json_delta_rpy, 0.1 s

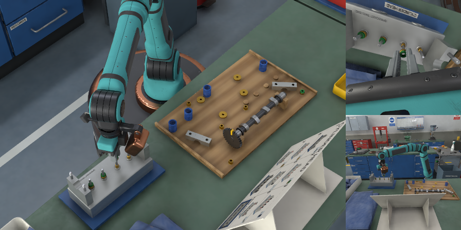R 265 -716 134, 0 0 -100, -18 98 0, 14. Camera 888 -1549 1533, -29 57 -77, 90 43 -2

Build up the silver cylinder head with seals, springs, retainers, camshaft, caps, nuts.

{"arm": {"position": {"x": -0.2, "y": 0.0, "z": -2.9}, "grip": 0.00}}
